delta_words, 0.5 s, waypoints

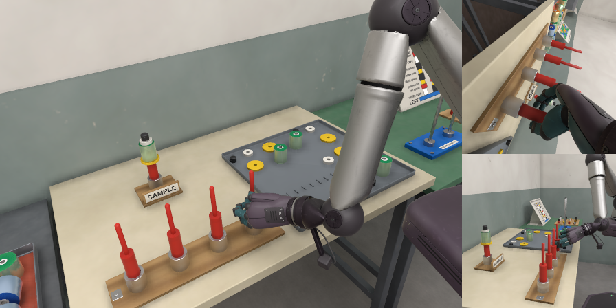R 14 540 611, -24 41 88, -96 -1 -26, 28, tips 14 23 125, 24 67 126, 6 67 125, -10 43 56, -22 41 51. Base. Camera 628, -4 53 84, 100 7 0

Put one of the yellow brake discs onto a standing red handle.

R right 61 up 31 near 32 tipnear 10 cw 2 tipright 2 open 33t501485500i500519500m500519500r500497508l500499507
